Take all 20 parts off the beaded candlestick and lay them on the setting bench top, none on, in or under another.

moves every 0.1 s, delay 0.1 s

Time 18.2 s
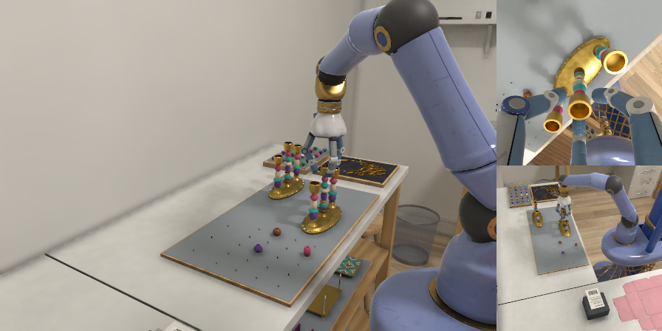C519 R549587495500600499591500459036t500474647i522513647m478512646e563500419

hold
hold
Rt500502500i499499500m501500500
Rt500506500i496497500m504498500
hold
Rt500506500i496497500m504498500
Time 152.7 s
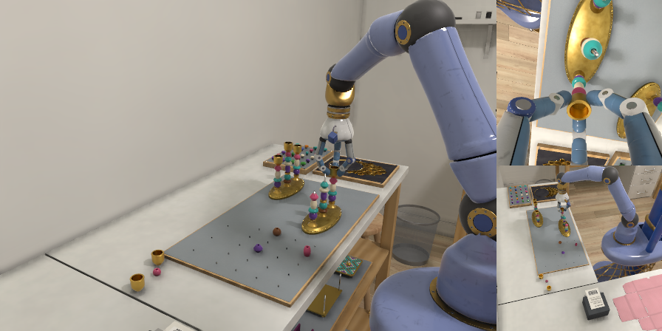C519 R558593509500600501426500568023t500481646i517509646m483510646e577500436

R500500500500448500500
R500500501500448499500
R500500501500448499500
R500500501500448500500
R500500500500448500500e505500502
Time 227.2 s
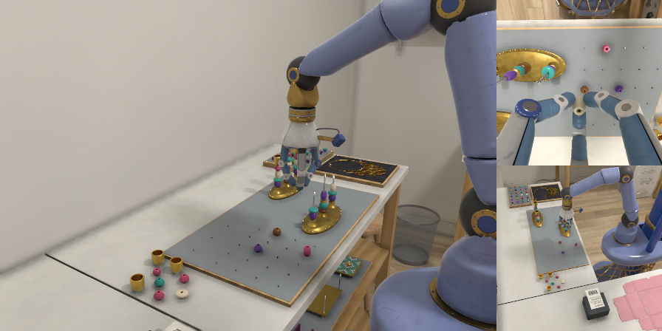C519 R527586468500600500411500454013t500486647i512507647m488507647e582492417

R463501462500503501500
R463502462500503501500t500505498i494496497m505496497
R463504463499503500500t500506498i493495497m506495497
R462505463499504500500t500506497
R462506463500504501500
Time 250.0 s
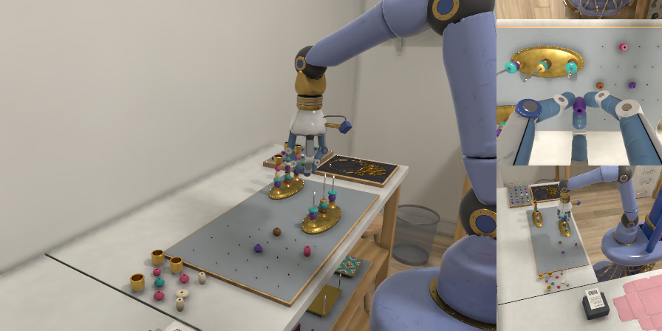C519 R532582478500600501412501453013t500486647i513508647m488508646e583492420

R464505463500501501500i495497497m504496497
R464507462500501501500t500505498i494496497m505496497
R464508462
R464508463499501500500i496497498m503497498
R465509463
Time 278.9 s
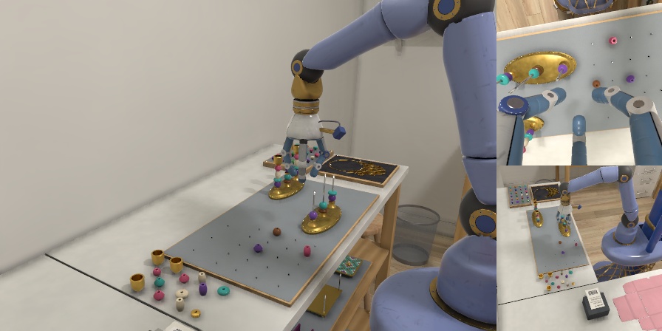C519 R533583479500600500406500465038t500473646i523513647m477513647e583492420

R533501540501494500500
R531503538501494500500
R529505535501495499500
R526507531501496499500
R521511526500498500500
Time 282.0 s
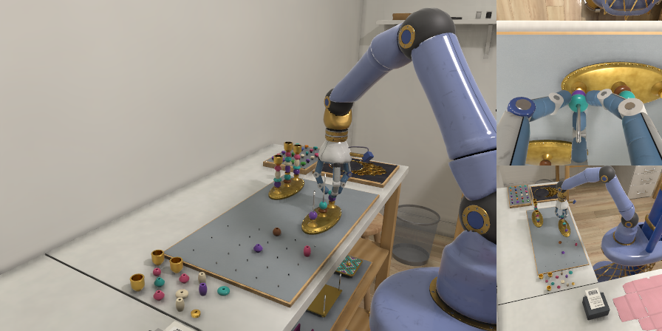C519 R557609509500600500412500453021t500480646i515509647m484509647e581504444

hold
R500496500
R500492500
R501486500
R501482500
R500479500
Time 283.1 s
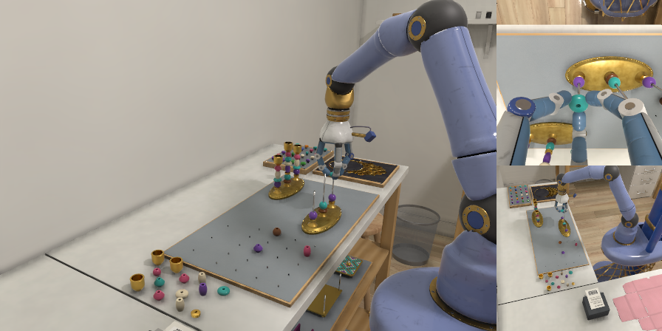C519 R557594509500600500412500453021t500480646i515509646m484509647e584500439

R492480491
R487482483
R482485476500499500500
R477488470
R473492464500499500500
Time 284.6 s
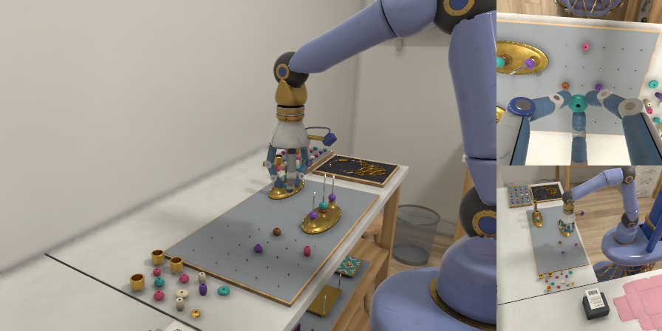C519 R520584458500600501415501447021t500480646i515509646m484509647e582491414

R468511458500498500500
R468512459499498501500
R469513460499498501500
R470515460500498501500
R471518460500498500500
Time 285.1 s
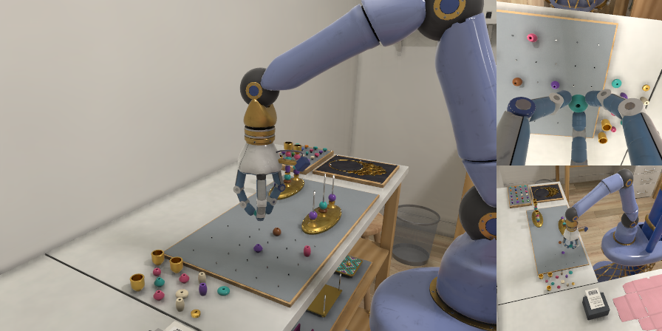C519 R503590435500600501417501444021t500480646i515508646m484509647e574493412

R472520462499498500500
R472522464499498501500
R475525468
R479527472500499501500i493497498m507496497
R485527479
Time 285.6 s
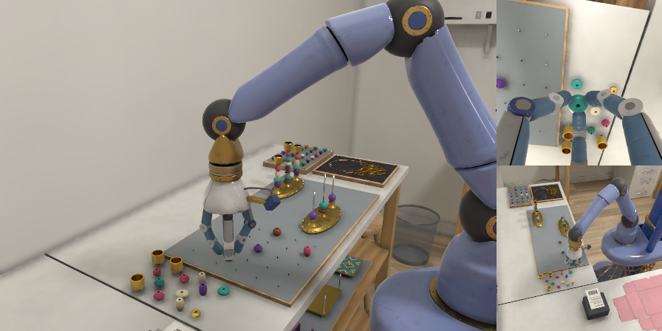C519 R489602415500600500419501441021t500480646i515508646m484509647e560500411

R490525485
R495522492
R498519497
R499516500
R500514501
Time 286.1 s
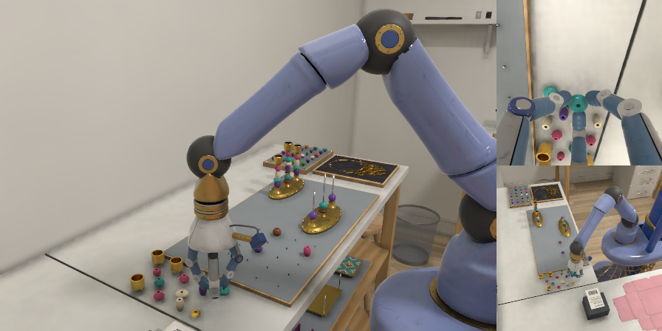C519 R484615407500600500419501441021t500480646i515509647m484509647e550506410

R500514501
R500514500e494505497
R500511500
R500508500
hold
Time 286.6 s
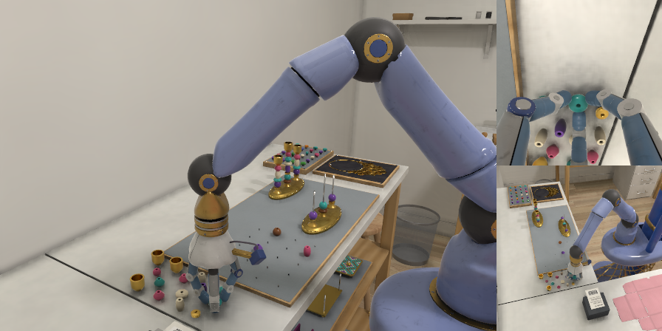C519 R483622407500600500419500441021t500480646i515509647m484509647e547508409

hold
hold
Rt500502499i496498498m504498498
Rt500499500i500499500m501500500
Ri501500500m499501500
Rt500499500i502501500m499501500
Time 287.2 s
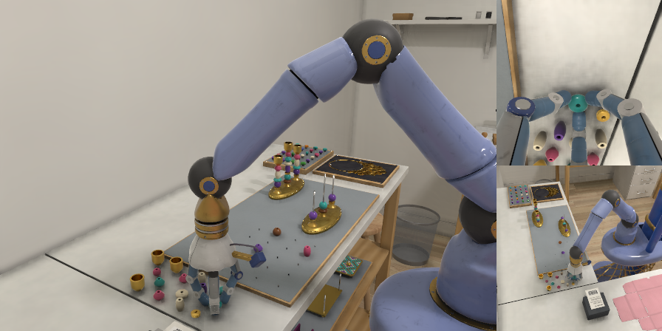C519 R483623408500600500419500441022t500480646i515509647m484509647e547509409

Rt500498500i502502500m498501500
Rt500497500i503502500m497501500
Ri503502500m497502500
Rt500500499i503502500m497502500
Rt500501500
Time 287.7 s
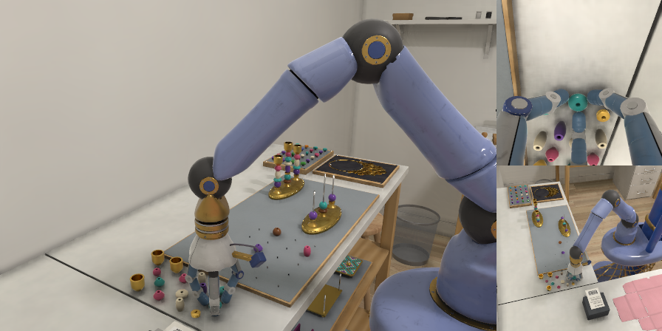C519 R483623408500600500419500441028t500476646i518510647m481510647e547509409

Rm499500500
hold
Ri500500501
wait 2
R500497500
R500492500i500500499
R501486500i502501499m500501500
R501481501t500499500
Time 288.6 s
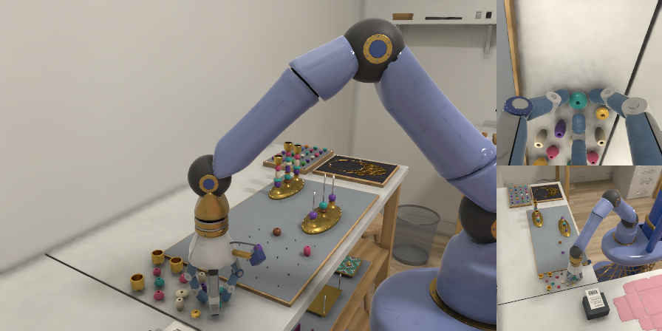C519 R483622408500600500419500441030t500477646i519511647m480511647e547508409

R501477502i501501500
R502476503
R506473508
R511471514
R517470522500501500500
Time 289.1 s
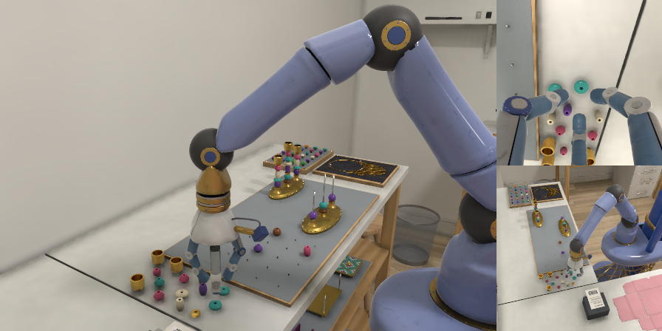C519 R485609409500600500419500441032t500476646i521512647m480512647e554503409

R522472529t500499500m499500500
R526474535500502499500
R529476538500502499500
R530479539500502499500
R530482540500502499500i501500500
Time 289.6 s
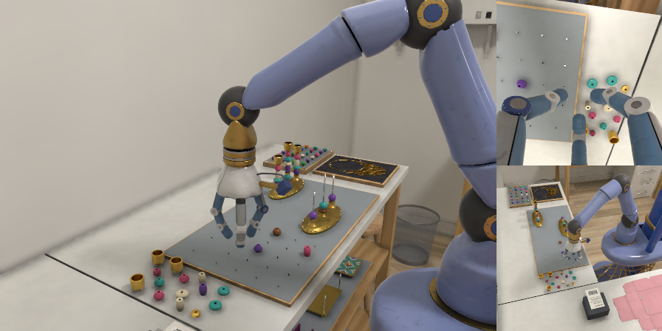C519 R497595426499600500418500443033t500475646i521512647m479512647e569495411

R530484541500502499500
R531486541500502500500
R533487541501503500500
R533488541501503499500
R532490542500502499500
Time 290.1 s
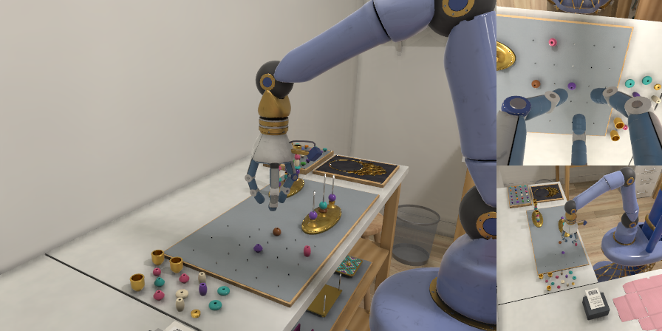C519 R513586448499600500416499446034t500475646i521512647m479512647e580491412

R531491542500502499500
R531492542501502499500
R532493542501502499500
R532495542500502500500
R531497541500502500500
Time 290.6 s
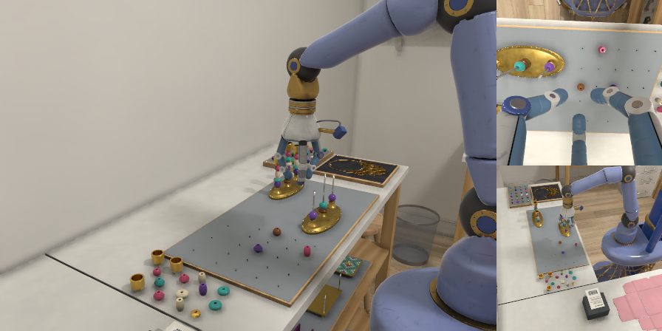C519 R530581471500600500414500450034t500475646i522512647m479512647e584491416

R529499538
R526501534501502499500
R522504528
R518507523
R513511516
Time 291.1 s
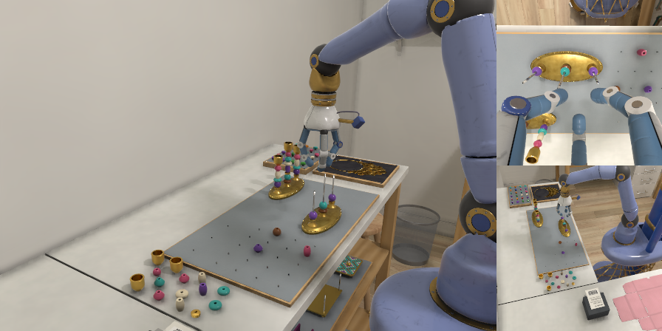C519 R545581490500600500412500452034t500475646i522512647m479512647e585493424

R508514510
R504518504
R501520501
R500521500
R500522500
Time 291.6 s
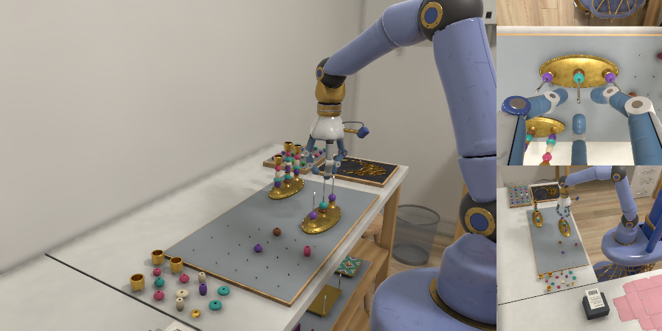C519 R549590495500600500412500452034t500475646i522512647m479512647e583495429

R500523499
R500523500
R500523500
R500522500
R500521500
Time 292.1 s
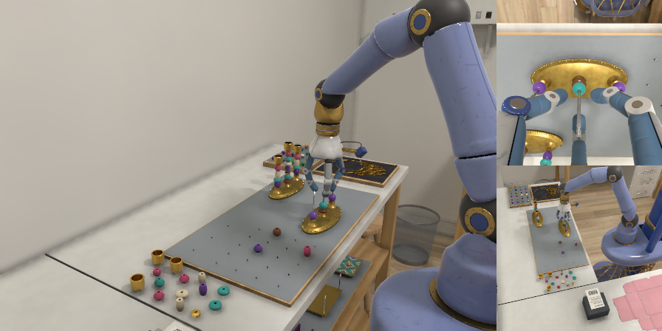C519 R549602495500600500412500452034t500475646i522512647m479512647e581498433

R499519500
R500515500
R500510500
hold
hold
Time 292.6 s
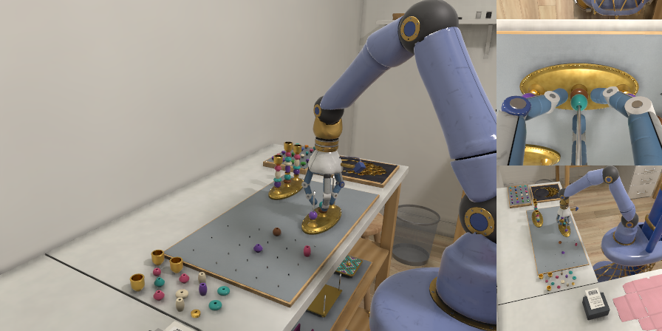C519 R549611495500600500412500452034t500475646i522512647m479512647e579500437

hold
Rt500504500i495498500m505497500
hold
Rt500504500i495497500m505497500
Rt500504500i495497500m505497500
Rt500504500i496497500m505497500
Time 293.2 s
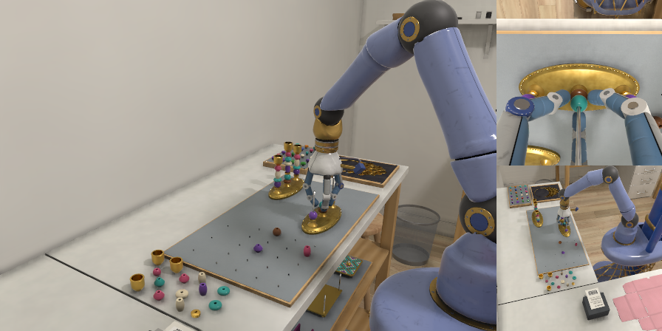C519 R549612495500600501412500452025t500479646i517510647m483509647e579500437

Rt500504500i495497500m505497500
Rt500501500i498499499m502499499
Rt500504498i494497496m506497496
Rt500505497i492496495m508496495
hold
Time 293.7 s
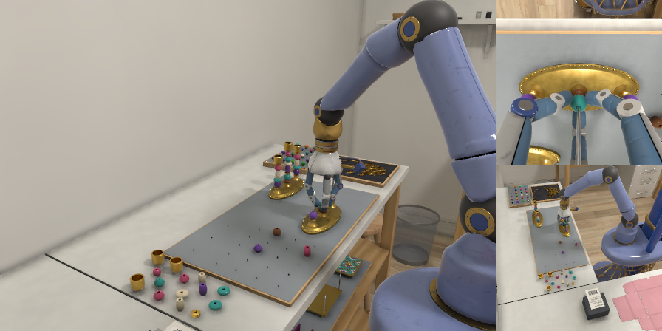C519 R549612495500600501412500452018t500482647i514508647m486508647e579500437

Ri493496497
Rm507496497
hold
hold
R500496500
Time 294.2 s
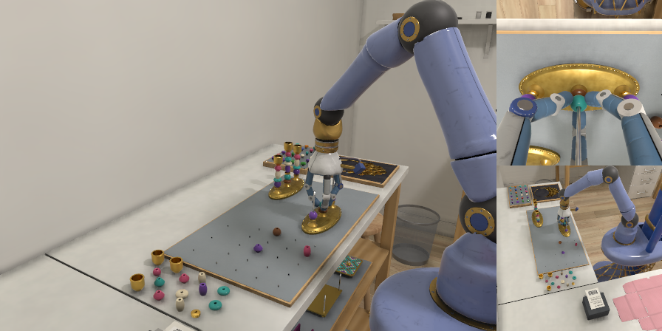C519 R549612495500600501412500452017t500482646i514508646m487508647e579500437

R500492500
R500486500
R500481499
R500478499
R500477500
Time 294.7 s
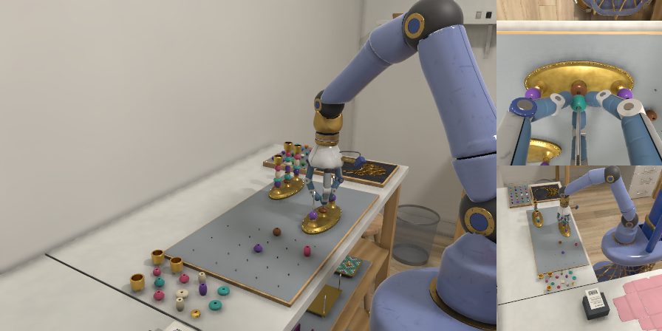C519 R549606495500600501412500452017t500482646i514508646m487508647e580499434

R500477500
R501477500
R500477501
R500477501
R500477500
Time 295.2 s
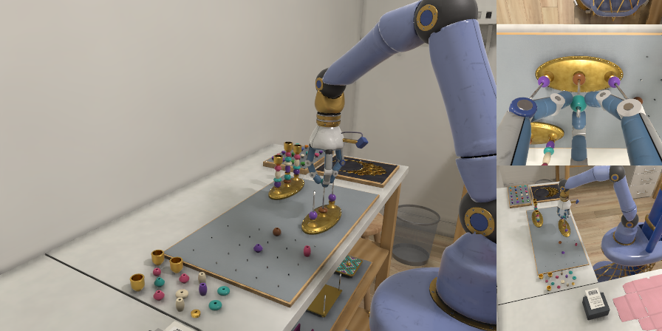C519 R549594495500600501412500452017t500482646i514508646m486507647e583496430

R500478499
R499481497
R496484494i494495497
R491489488
R487494481500499500500
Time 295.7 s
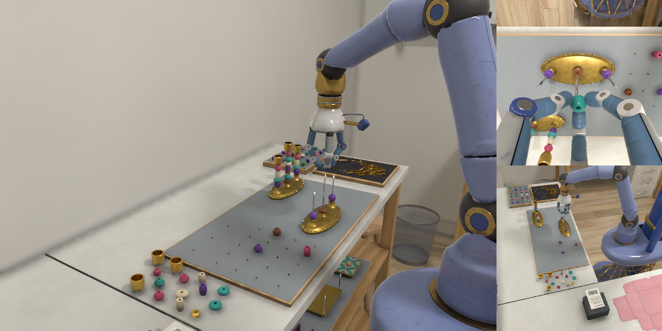C519 R548583494500600501412500453017t500482646i514508646m487507647e585494426

R483498474500498500500
R479499469499497500500
R475500464499496500500
R473501460499496500500
R472502457500495500500
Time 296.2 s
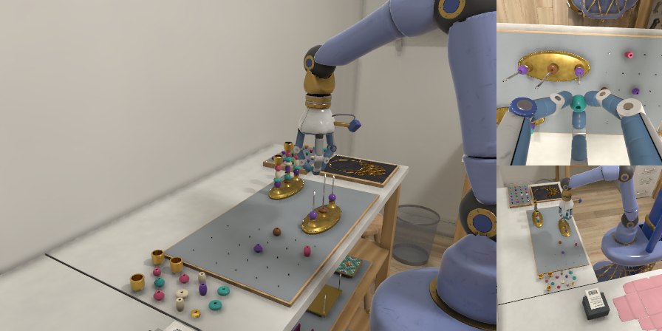C519 R538581479500600501414500449017t500482646i514508646m487507647e586491419

R471503456500494500500
R471504455499493500500i494496497m506495497
R471505456499493501500
R471506457499493501500
R470507457499492500500
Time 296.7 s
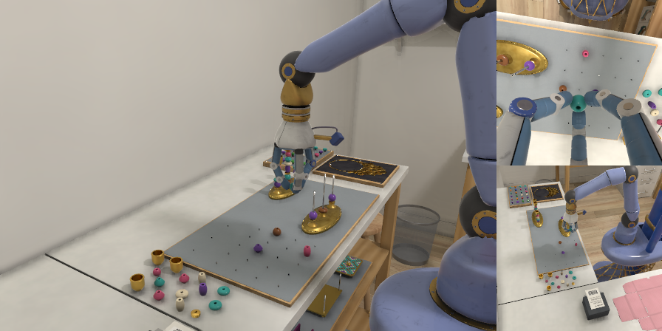C519 R523583455500600501420501439017t500482646i514508646m487507647e585490412

R470509456499492500500
R471510456500492501500
R472512457500492501500
R471513458499493500500
R471514458499493500500
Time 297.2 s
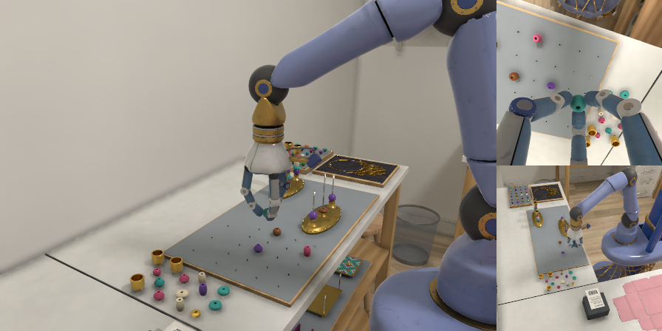C519 R507589431500600501430501428017t500482646i514508646m487507647e578492410

R472515459500493501500
R473518459500494501500
R474521460499494501500
R476523464499495501500
R480525468500496501500
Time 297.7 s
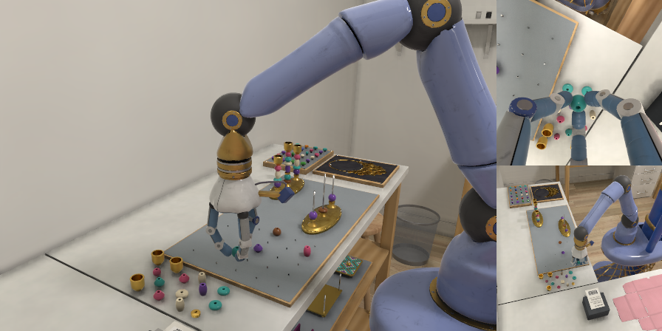C519 R493598409500600501439501421017t500482646i514508646m487507647e564497409

R484526475500497501500
R487526482499497501500
R492524489
R496521495
R499517498
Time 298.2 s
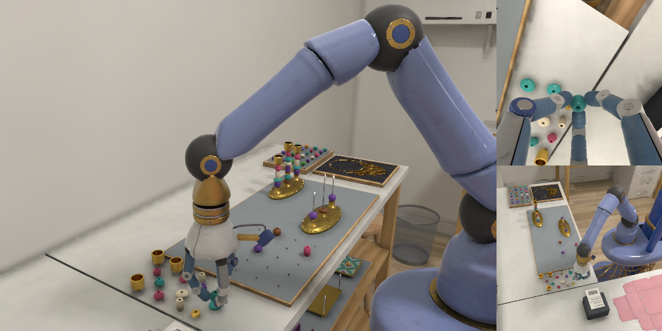C519 R485612396500600500444500417017t500482646i514508646m487507647e552504407

R500516499
R500515500
R500514500
R500511500
R500507500
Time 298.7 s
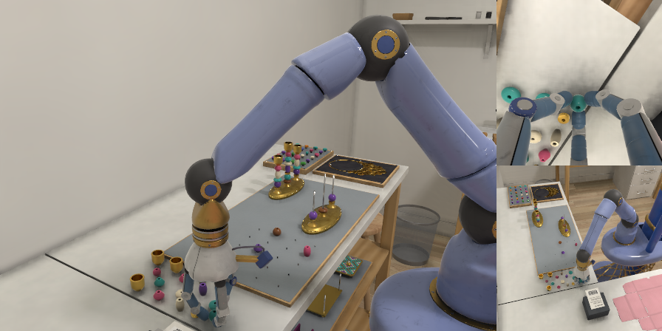C519 R484621395500600500444500417017t500482646i514508646m487507647e547508407

R501504500
hold
R500500500
hold
Rt500504499i496497498m504497498
Rt500501499i499499499m501499499
Rt500499500i501500500m499500500
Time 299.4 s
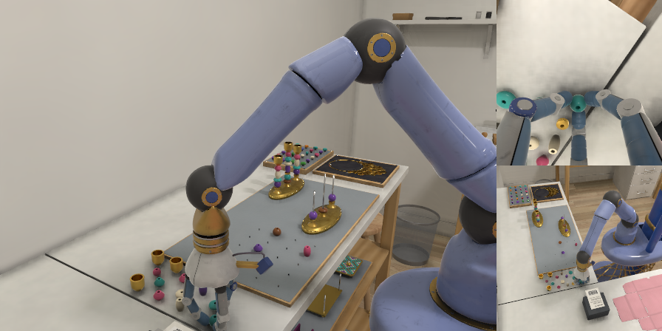C519 R484623395500600500444500417017t500481646i514508646m487507647e546508407

Rt500499500i501501500m499501500
Rt500498500i502501500m498501500
Rt500498500i502501500m498501500
Rt500497500i502501500m498501500
Rt500499500i503502500m496503500
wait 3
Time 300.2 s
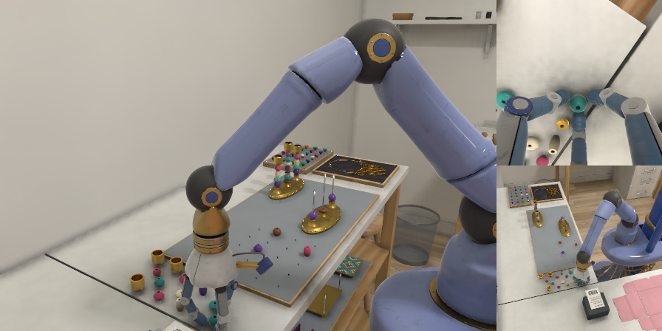C519 R484623395500600500444500417027t500478646i519510646m482510647e546509407

hold
R500495500
R500491500
R500486501
R500481501
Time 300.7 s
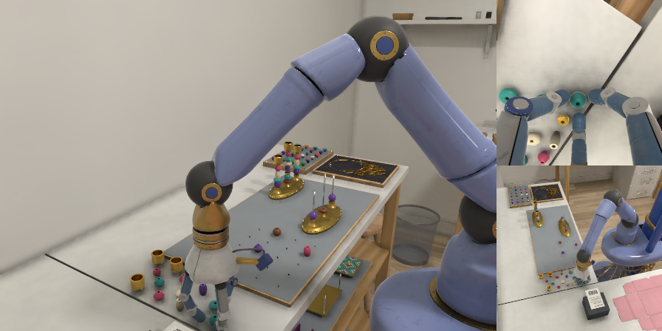C519 R484620395500600500444500417029t500478646i519511647m481511647e547508407

R501477502
R503475504
R507472510500501499500
R511470517500503499500
R517471526500504500500
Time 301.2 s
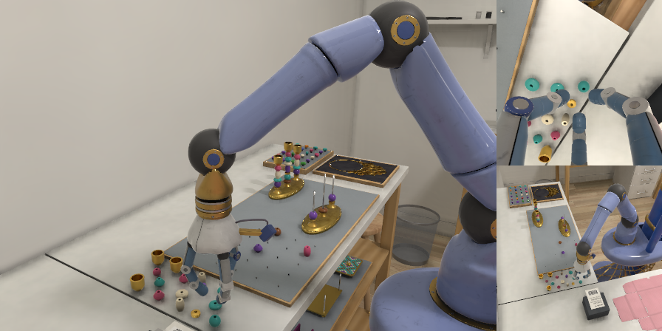C519 R486607399500600500443500418029t500478646i519511647m481511647e554503407

R522474533500505500500t500499500i501501500m499501500
R526477539500506499500
R527480541500507499500t500498500i501501500
R528483542501508499500
R529484543501508499500i501501500m499501500
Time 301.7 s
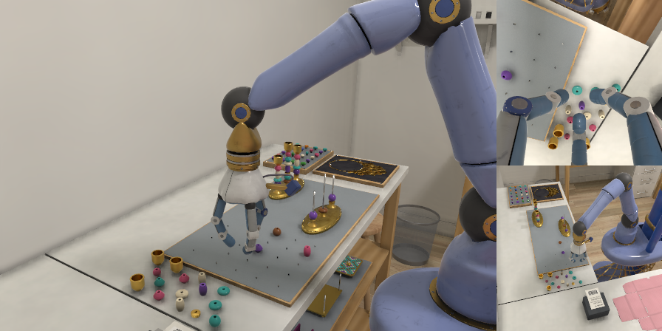C519 R499594418499600500434499425031t500476646i520512647m480512647e570495410

R529486544500509499500
R529489545500509500500t500499500i501501500
R530491544500509500500m499500500
R531492545501509499500
R530494545501508499500
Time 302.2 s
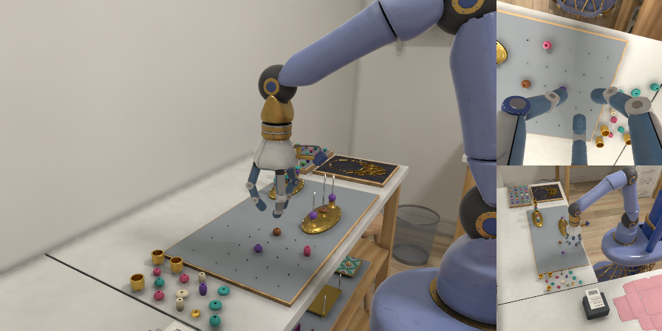C519 R514588442499600500423499437034t500475646i521513647m479512647e581491411

R530496545500508499500
R531497545500508499500
R530499544501507500500
R528502541501506500500
R525503536501505499500
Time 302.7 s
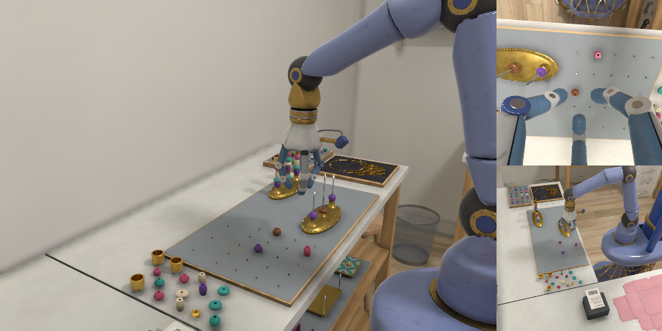C519 R530586467499600500414499448034t500475646i521513647m478512647e585491415

R521505531501503499500
R517507526500502500500
R512510518
R508513512501501500500
R504517505
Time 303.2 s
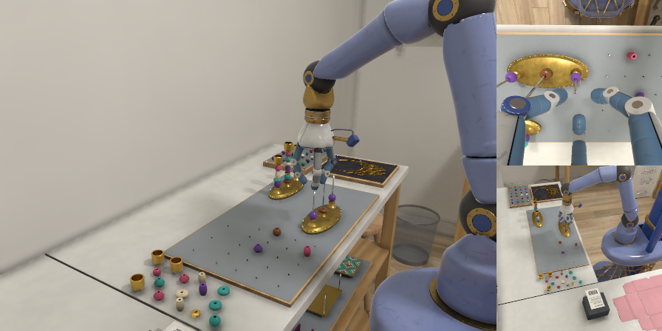C519 R539590481500600500412499452034t500475646i521513647m478512647e584493422

R501520502
R500523500
R500523499
R500523499
R500522500
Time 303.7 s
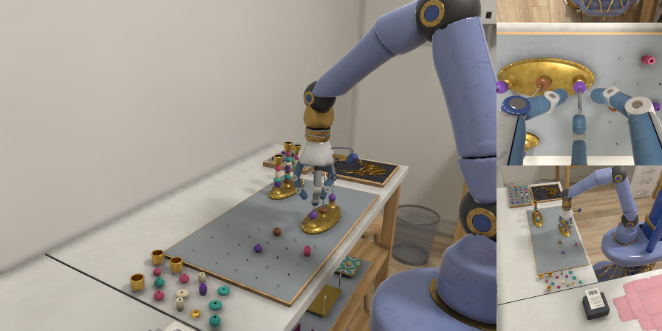C519 R540602481500600500412500453034t500475646i521513647m478512647e581495426

R500521500
R500519499
R500515499
R500509500
R500504500
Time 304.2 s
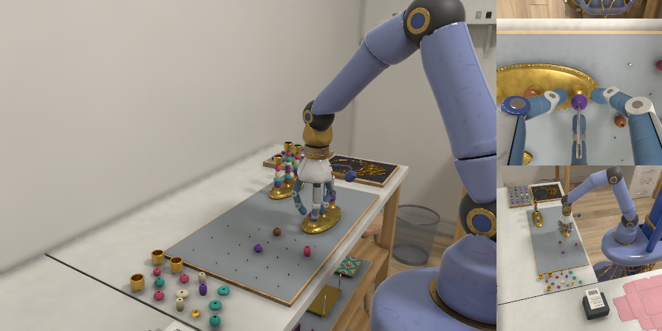C519 R540612481500600500412500453034t500475646i521513647m478512647e578497430

hold
hold
Rt500502500i498498500m503498500
Rt500504500i496497500m505497500
Rt500504500i496497500
Rt500504501i495498500m505497500
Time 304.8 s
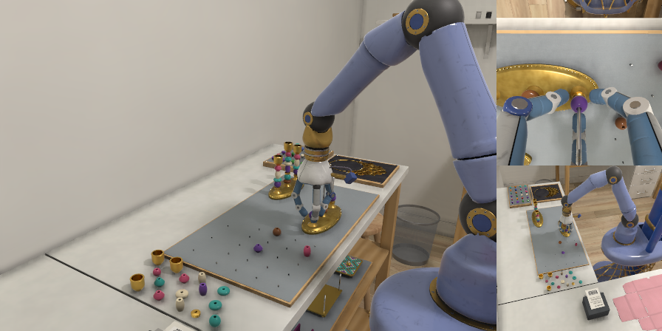C519 R540613481500600501412500453028t500478646i519511647m481510647e578498431

Rt500504501i495498500m505497500
Rt500505500i495498500m505497500
Rt500506500i495497500m505497500
Rt500503498i497498498m503498498
Rt500505497i493496496m508496495
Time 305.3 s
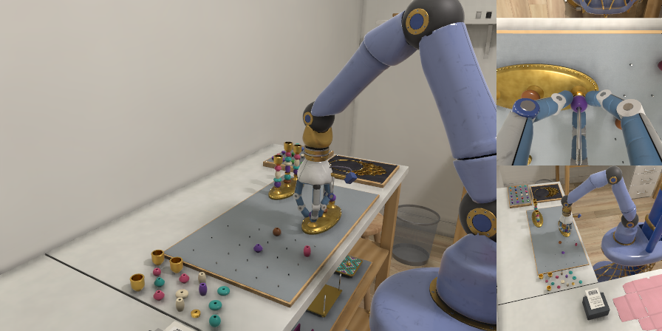C519 R540612481500600501412500453018t500483648i515509648m486508648e578498431

Rt500506496i492495495
Ri493496496
Rt500506498
hold
hold
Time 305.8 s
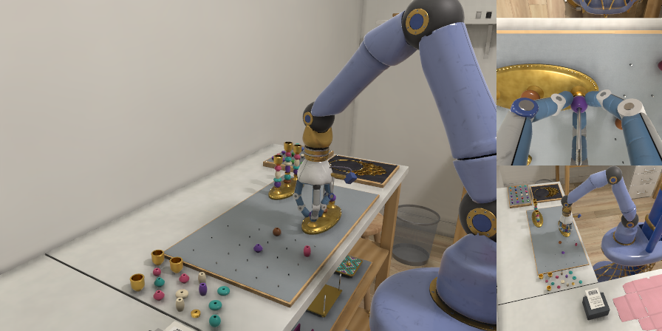C519 R540613481500600501412500453017t500483647i514508646m487508646e578498431

R500496500
R500492500
R500486500
R500481500
R500478500
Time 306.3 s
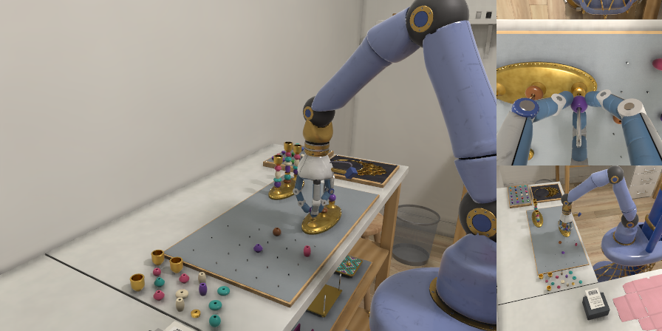C519 R540608481500600501412500453017t500483647i514508646m487508646e579497429

R500477500
R500477500
R500478500
R500478500
R500478499
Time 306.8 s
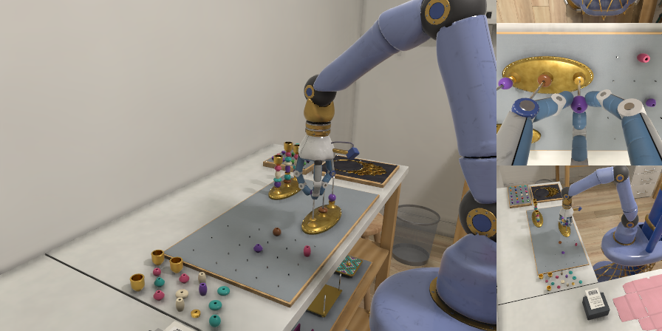C519 R540596481499600501412500453017t500483647i514508646m487508646e582494424

R498481497
R495485493
R490489486499501500500m506495497
R486493478499503500500
R482496472500506499500
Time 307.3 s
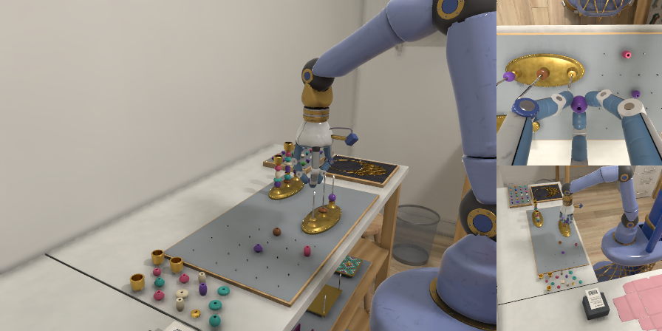C519 R537588477499600500411500454017t500483647i514508646m487508646e585492420

R479497467500507500500
R476499462500510500500
R474500459500512500500
R472503457499514500500
R471505456499515500500
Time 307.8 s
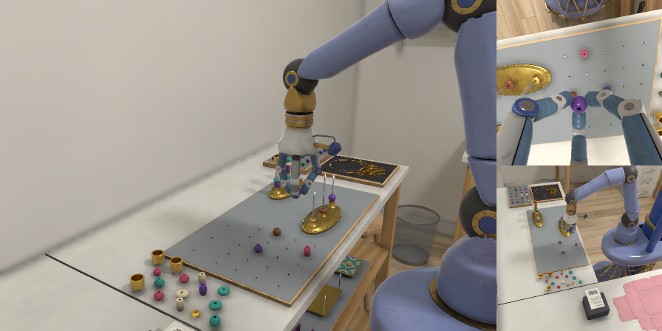C519 R525587457500600501405501470017t500483647i514508646m486507647e585490413

R471507455499516500500
R472509454500516501500
R473512456500516501500
R473514458499516501500
R473518459499515501500
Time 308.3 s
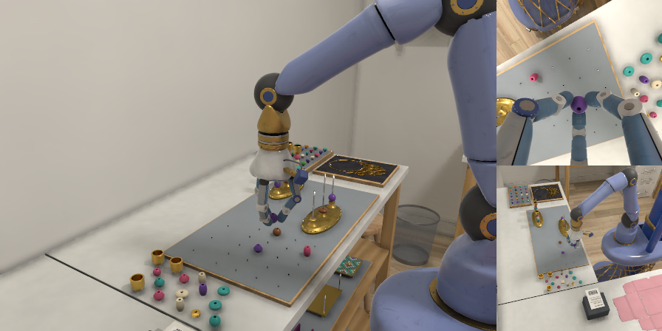C519 R510592433500600501400500500017t500483647i514508646m486507647e579491409

R475521460499514500500
R479524464500512500500
R482527470500509501500
R487528479499507501500
R491527487499505501500
